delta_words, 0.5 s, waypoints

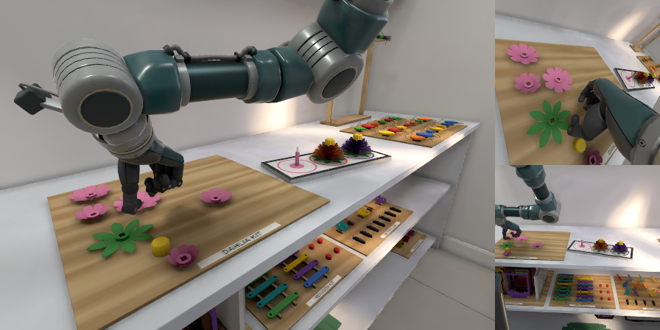R -172 205 376, -13 99 2, 17 0 99, 17, tips 17 24 106, 17 69 108, 6 43 74, -10 40 66, -21 39 60. Base. Camera 261, -1 35 94, 100 2 0

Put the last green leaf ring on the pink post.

R left 35 down 15 near 27 ccw 4t500500500i500500500m500500501r500500500l500499500 B500500500
